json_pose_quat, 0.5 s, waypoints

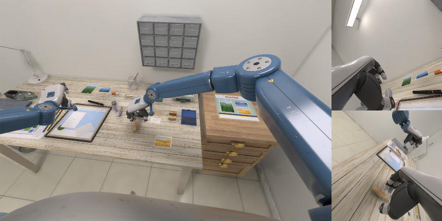R 694 260 829, 11 0 -99, 0 100 0, 46, tips 21 33 176, 30 100 178, 6 100 178, -18 101 173, -39 104 155. L 733 721 940, 59 30 -75, -67 -34 -66, 18, tips 24 -39 155, 24 -95 156, 9 -62 105, -14 -57 94, -30 -55 85. Camera 139 15 1495, 70 9 -71, 13 -99 0
{"right": {"position": [0.694, 0.260, 0.829], "rotation": [0.055, 0.000, 0.998, 0.001], "gripper": 0.046, "thumb": [0.021, 0.033, 0.176], "index": [0.030, 0.100, 0.178], "middle": [0.006, 0.100, 0.178], "ring": [-0.018, 0.101, 0.173], "little": [-0.039, 0.104, 0.155]}, "left": {"position": [0.733, 0.721, 0.940], "rotation": [0.303, -0.796, 0.490, -0.185], "gripper": 0.018, "thumb": [0.024, -0.039, 0.155], "index": [0.024, -0.095, 0.156], "middle": [0.009, -0.062, 0.105], "ring": [-0.014, -0.057, 0.094], "little": [-0.030, -0.055, 0.085]}}

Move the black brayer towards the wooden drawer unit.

{"right": {"position": [0.697, 0.263, 0.827], "rotation": [0.054, -0.009, 0.999, -0.003], "gripper": 0.045, "thumb": [0.021, 0.033, 0.177]}, "left": {"position": [0.732, 0.721, 0.940], "thumb": [0.024, -0.038, 0.154], "index": [0.024, -0.094, 0.156], "middle": [0.009, -0.062, 0.106]}}
